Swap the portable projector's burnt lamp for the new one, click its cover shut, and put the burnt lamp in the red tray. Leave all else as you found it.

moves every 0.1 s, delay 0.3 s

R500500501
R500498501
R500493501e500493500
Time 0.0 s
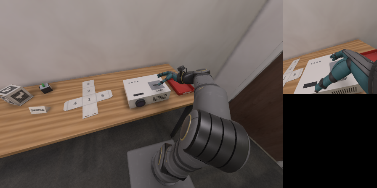C545 R529586366413550502509512599081t513490603i518589604m503590605e535547270

R500486500e500485500
R500477500e500477500
R500471500e500474499
R500468501e500473499
R500468501e500473499
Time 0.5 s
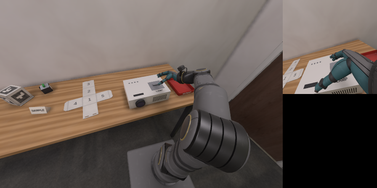C545 R529586366413550501509512599081t513490603i518589604m503590605e535547269

R501470501e500473500
R501472501e500473500
R501473501e500473500
R500474501e500473500
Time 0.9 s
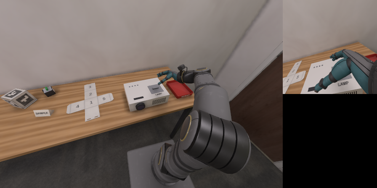C545 R528585366413550501509512599081t513490603i518589604m503590605e535547269

R500475501e500473500
R500475501e500473500
R500474501e500473500
R500473501e500473500
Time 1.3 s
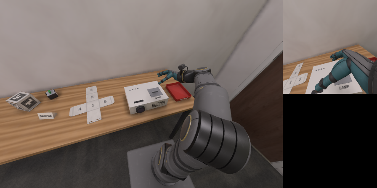C545 R529585366413550501509512599081t513490603i518589604m503590605e535547269

R500474500e500473500
R500479500e500473501
R500486500e500480501
R500494501
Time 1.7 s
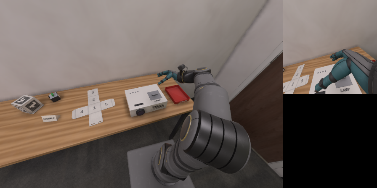C545 R529585366413550502509512599081t513490603i518589604m503590605e535546269

hold
hold
hold
hold
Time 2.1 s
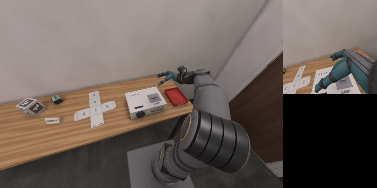C545 R529587366413550502509512599081t513490603i518589604m503590605e535547269

Rm500499500
Ri498500500m500487500
Ri497500500m500460488
Ri496500500m501454471
Ri497500500m502465461
Rm502484469
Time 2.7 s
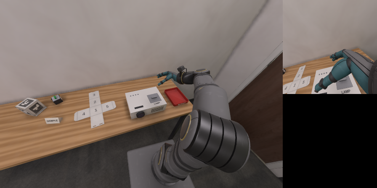C545 R529587366413550501509512599081t513490603i517589604m503586605e535547270

Ri499500500m501495484
hold
hold
R501507504500498500500t500503501i500497501
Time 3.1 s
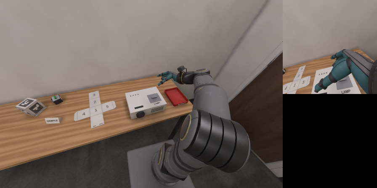C545 R529587366413550501509512599061t513490603i513589604m505538568e535547270

R502515508501496499500t500512503i500488503m500500498
R503523512502494499500t500504501i500496501m500500499
R504525513502493499500t500510502i500490502
R504526513502493499500t500522501i500479501m500500498
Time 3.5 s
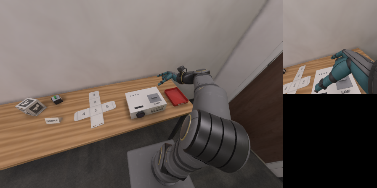C545 R529587366413550501508512599060t513490603i513588604m505536563e536547270

R503526513502493499500t500502499i500498499m500500501
R503527513502493499500t500496498
R503526513503493499500t500493499i500507499
R503526513503493498500t501516499i501484499m500500498
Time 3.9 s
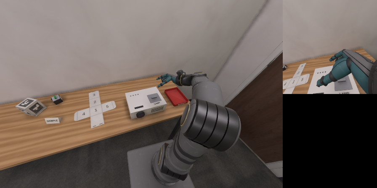C545 R530595370414551496501510600039t513503606i513574607m505536561e538548278

R503526513503493498500t500503500i500496500m500501500
R503526513502494499500t500500499m500500501
R503526513502494499500t499498499i499503499m500500501
R503526512502493499500
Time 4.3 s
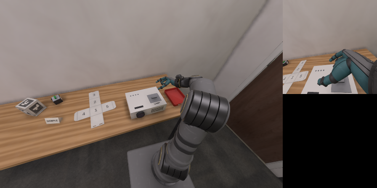C545 R531604374415552490492507599037t513505605i513572606m505536562e541550288

R503526512502493499500t500501500i500499500
R503527513502493499500t500501500i500499500
R503526513502494499500t501509500i501491500
R503526513502493498500t500502500i500498500
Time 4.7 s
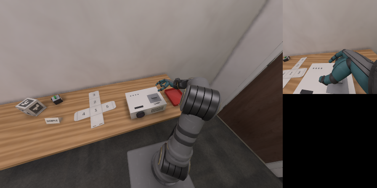C545 R531612377417554485486505599033t513508605i513570605m505537562e544554297

R503526512503493498500t500505500i500495500
R503525512502494499500i500497500
R502522510502495499500t500515498i501485498m500500498
R501515507t500501500i500499500m500500501
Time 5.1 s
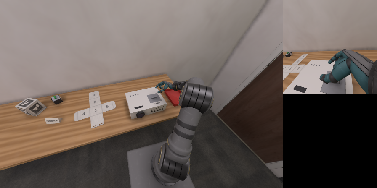C545 R533622382419555479476502597025t513513605i513565605m505537562e547559306

R500508503501498499500t500506499i500495499m500500501
R500502501t500496501i499505501
hold
hold
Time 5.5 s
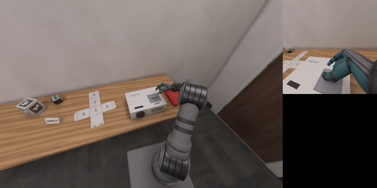C546 R533630385422557475470500595013t513521604i513556605m505537561e550565312

hold
R500507502
R500516504t500501500i500499500
R501527506
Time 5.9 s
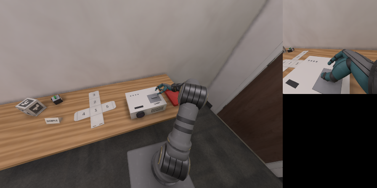C545 R533630385422558475469500595019t513518605i513561606m505537563e550565313

R501534507
R501535506
R500532504500501500500t500504500i500496500
R500524502t500506500i500494500
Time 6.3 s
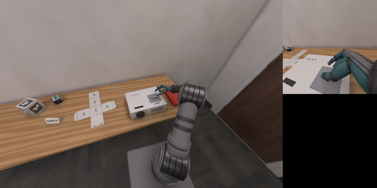C545 R533636386422557475469500595018t513518605i513560606m505537563e551567315

R500517501t500506500i500494500
Rt500505500i500494500
Rt500505500i501494500
R500501500t500505500i501494500
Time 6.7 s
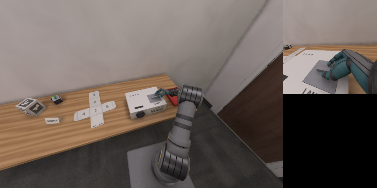C546 R533646388422557475470500595012t513522605i513556606m505537563e553573319

Rt500505500
Rt500502499i500497499
Rt501513495i502485494m500500499
R500500500t502524489i504474487m500500497
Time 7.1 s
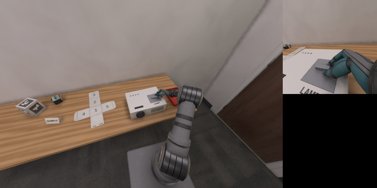C546 R534648388422557475470500595004t513527605i513551606m505537563e553574320

Rt504532483i507468481
Rm500500497
Rt503530484m500500497
hold
Rm500500497
hold
R501499500
Rm500500498
hold
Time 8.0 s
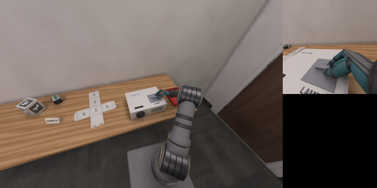C545 R534648388422557475470500595001t513530604i513549605m505537556e553574320

hold
R501496500m500501498
R501493500
R501490500
R501488500
R500486500
R500485501
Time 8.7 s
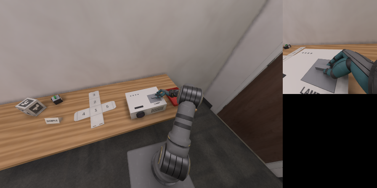C546 R534647388422557475470500595001t513530604i513549605m506538553e553574320

R500488500
R500493500
R500497500
hold
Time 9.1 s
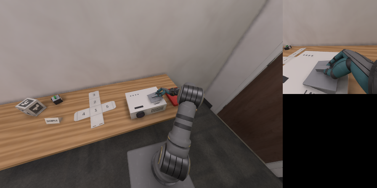C545 R534643388422557475470500595001t512530604i513549605m506538553e552572318

hold
hold
R491500499499501503500t506525488i506473486
R480500498498501505500t505522491i505477489
R465500496497502508500t505519493i504479491
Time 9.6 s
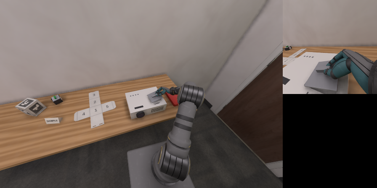C545 R534641388422557475470500595001t511530604i513549605m506538553e552571318

R454500494495503510500t504518493i504481492
R446500492494504511500t503517494i503482493
R444500492494504512500t503516494i503484493
R452505493495504510500t502515495i503484494
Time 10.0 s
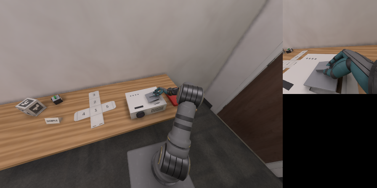C545 R526641387418552475471501596002t513529604i513549605m506538553e551570318

R464510495496503508500i503485494
R479514498498502505500t502515495
R490514499t502511496i502489496
R497511500t501504499i500496499
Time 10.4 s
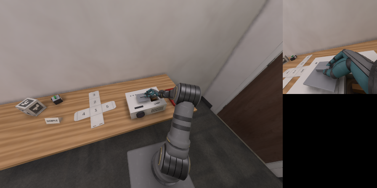C545 R510641385412541476475503597003t513528604i513549605m506538553e547568317

R500507500t500499500i499500500
Rt500499500i499501500
Rt500498500i499502500
Rt500498500i499502500
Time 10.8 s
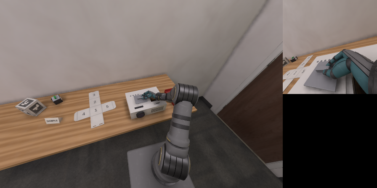C546 R505646384410536477476504597003t513528604i514549606m506538553e547571319

Rt501495500i500506500m500500501
Rt500496500m500501503
Rt500498500m500500504
Rm500499507
R500498500
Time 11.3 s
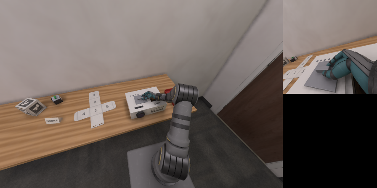C545 R505647384410536477477504597009t513524605i513553606m506538553e547571320

R501490500m500500502
R503480500500500499500m500500502
R512475501502499492500
R523476503505498484500
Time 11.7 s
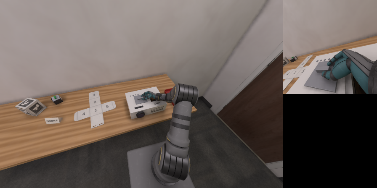C545 R505646384410536477477504597013t513522605i513557606m506537559e547571320

R537482504509496474500
R546488505511495468500
R549492505512495466500
R545496504511496468500
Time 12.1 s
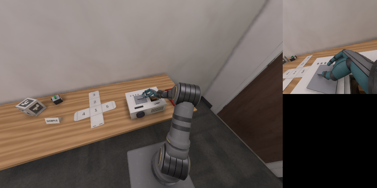C545 R507641384412540477476504597013t513522605i513557606m506537561e546566315

R534501503508497475500
R522507502505498484500
R511508501502499492500
R504505501
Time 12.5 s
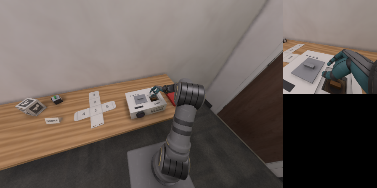C545 R524638386436574481472500596013t513522605i513557606m506537562e544561309

hold
hold
hold
hold
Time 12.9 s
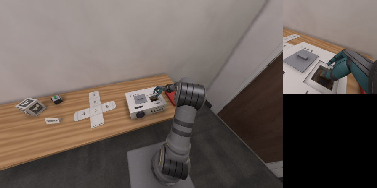C545 R530640386448584483470500595013t513522605i513557606m506537562e543560308

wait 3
R499509500
R499518500501500500500
R499529500
R500532500501500499500t500504500i500496500
R500529500t500506500i500494500e501511513
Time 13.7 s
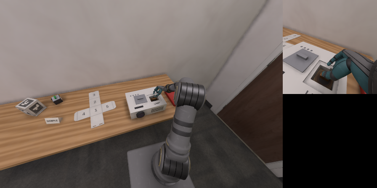C545 R530641387448584483470500595013t513522605i513557606m506537562e543560308

R500522500i500493500
Rt500505500i500493500
R501505501500500500500t500505500i501493500
Rt500505500i500498499
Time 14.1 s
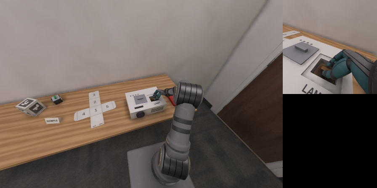C545 R530650386448584484470500595008t513525605i513554606m506537562e545563312

R500501500t500504499i501494498
Rt500508497i501490496m500499498
Rt500510496i502488496m500500497
hold
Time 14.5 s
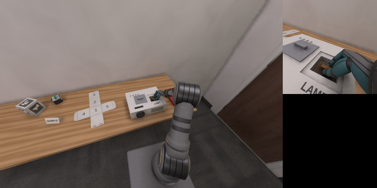C545 R530653387448584484470499595002t513528605i513550606m506537562e545565314

Rm500500497
hold
R501499500m500500497
R501495500
R500489500
R500480500t501509497m500500498
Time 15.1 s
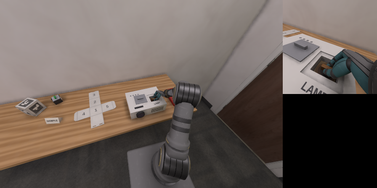C545 R530653387448584484470499595001t513529604i513549606m506537558e545565314

R500471500
R500464500
R500459500m500501498
R501456500
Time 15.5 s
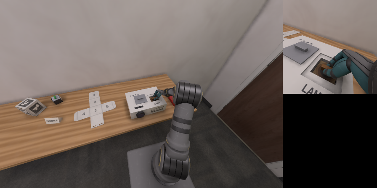C546 R530651386448584484470500595001t513529604i513549606m506537555e544564312

R505455502
R520463507500505500500
R538474515500510500500
R556486521500515500500
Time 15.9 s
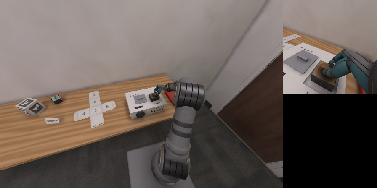C545 R530636386448584484470499595002t513529604i513548606m506538553e542559307

R566493525500518501500
R570498526500519501500
R571499526500519500500
R570500526500519500500
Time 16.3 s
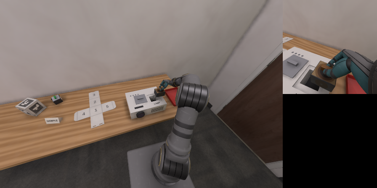C545 R542627392447584490481500598002t513529604i513548606m506538553e544558305

R568501526500519500500
R563508524501519500500
R555518521501517500500
R540531515501512499500
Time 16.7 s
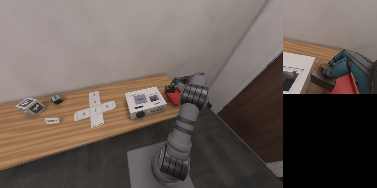C545 R566627401445584501503500600002t513529604i513548606m506538553e551564311

R524541510
R511540505
R504534502500501500500
R501520501
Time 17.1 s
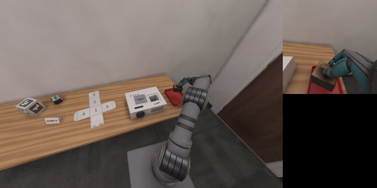C546 R583634408447584511520500598002t513529604i513548606m506538553e558574317

hold
hold
hold
hold
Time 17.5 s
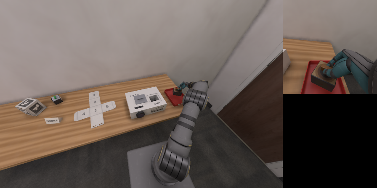C546 R585644409447584512521500598002t513529604i513548606m506538553e561579320

R500508500500500499500
R500518501e500508505
R501528501500500499500e501513507
R501531501
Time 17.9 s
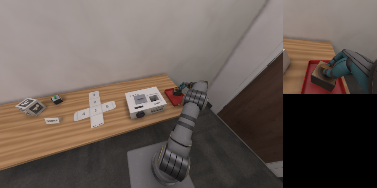C546 R585645409447584512521500598002t513529604i513548606m506538553e561580320

R500526500
R500519500t502508498i501492498
R500511500t500503499i500497499
R500506500t500499500i500501500
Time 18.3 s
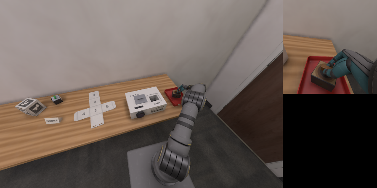C546 R586654409448584512521500598002t513529604i513548606m506538553e562583322

Rt500499500
Rt500498500i500502500
Rt500497500i500502500
Rt500494500i499507499m500500501
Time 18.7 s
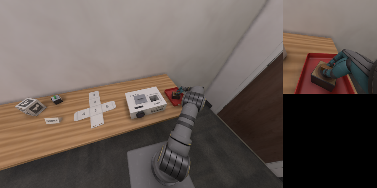C545 R586658409448584512521499598004t513527605i513550606m506538553e563586323

Rm500501503
Rt500497500m500499504
Ri500502500m500498506
R500498500m499499504
R500490500m499501503
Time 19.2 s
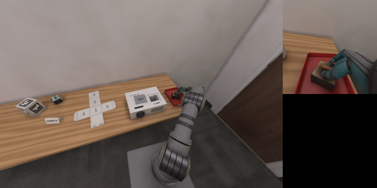C545 R586658409448584512521499598010t513523605i513554606m506538553e563586323

R500478500m500500502
R499462500m500500502
R498450499
R494443495m500500502
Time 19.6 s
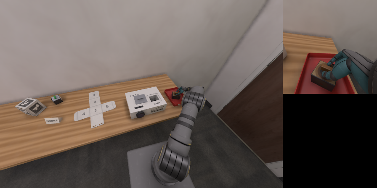C546 R586658409448584512521499598013t513521605i513557605m505537559e563585323

R489443488501501501500t500499500i500501500
R478453475502506505500
R467466463504512509500t500498500i500502500
R456482452505516512500t500498500
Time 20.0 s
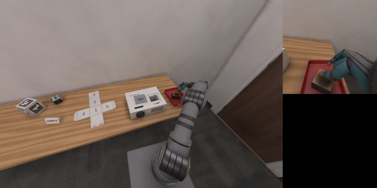C546 R585645409448584512522499598013t513521605i513557605m505537561e560578320

R451493446505518513500t500498500i500502500
R449500443505518513500t500498500i500502500
R449502443505517513500t500498500i500502500
R451503446505515512500t501498500i500502500
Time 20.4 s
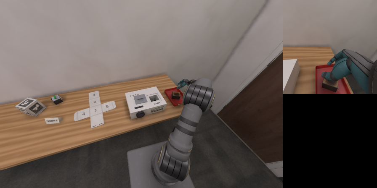C546 R578630401444581520530498595015t512520605i513559605m505537562e552562307

R456503451504514511500
R464503461503511509500t500498500
R474503472502508506500
R485502484501504504500
